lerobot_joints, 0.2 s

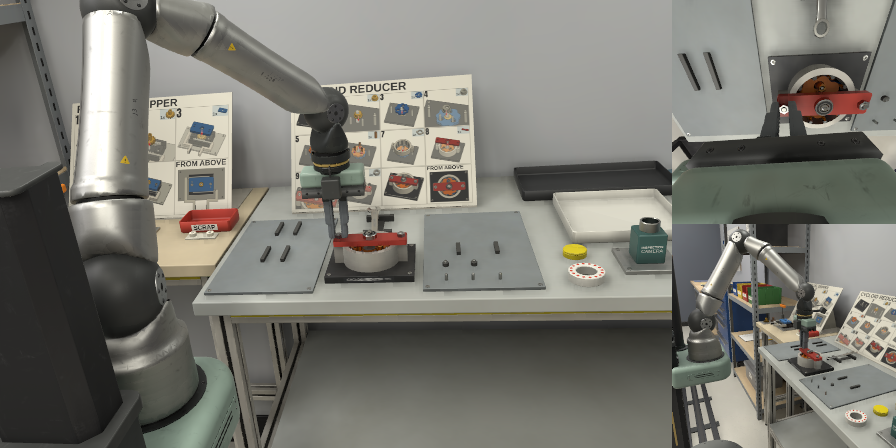R joints -12 27 -52 115 27 51 124, 423 -222 69, 0 0 -100, 4 -100 0, 12. Torso joints 478. Base. Camera -603 -403 518, 91 16 -39, 14 -99 -10
{"j1.pos": -12.3, "j2.pos": 26.5, "j3.pos": -51.9, "j4.pos": 114.9, "j5.pos": 26.8, "j6.pos": 51.4, "j7.pos": 123.5, "grip.pos": 11, "t1.pos": 477.8, "forward.pos": 0.0, "left.pos": 0.0, "turn_left.pos": 0.0}

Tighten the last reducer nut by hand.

{"j1.pos": -12.5, "j2.pos": 26.8, "j3.pos": -52.4, "j4.pos": 114.8, "j5.pos": 27.2, "j6.pos": 51.5, "j7.pos": 125.6, "grip.pos": 25, "t1.pos": 477.9, "forward.pos": 0.0, "left.pos": 0.1, "turn_left.pos": 0.0}
